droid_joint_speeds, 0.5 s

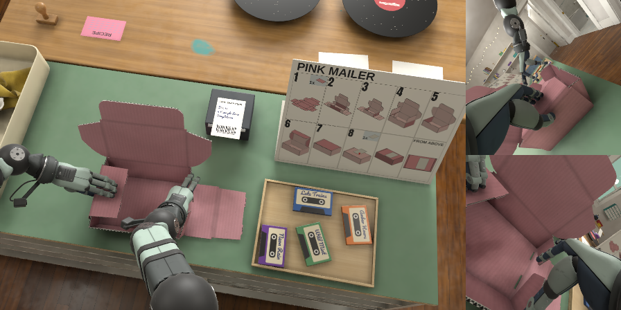R joints 147 0 24 116 30 0 22, 509 -133 76, -4 1 -100, 97 -24 -4, 81, tips 3 -23 96, 17 58 108, 4 125 89, -15 119 85. L joints 110 30 48 74 1 -57 -98, 545 77 74, -4 -29 -96, 12 95 -29, 45, tips 14 -31 104, 16 -88 105, 4 -91 105, -11 -90 102. Torso joints 618. Base. Camera 224 -263 1100, 38 0 -92, 1 -100 1

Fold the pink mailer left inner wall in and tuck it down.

[-0.03, -0.01, 0.00, 0.02, 0.00, 0.05, 0.02, 0.00, 0.000, 0.000, 0.000, 0.000, 0.000, 0.000, 0.000, 0.000, 0.000, 0.000, 0.000, 0.000, 0.00, 0.00, 0.00, 0.00, 0.00, 0.00, 0.00, 0.48, 0.000, 0.000, 0.000, 0.000, 0.000, 0.000, 0.000, 0.000, 0.000, 0.000, 0.000, 0.000, 0.000, 0.000, 0.000, 0.000]
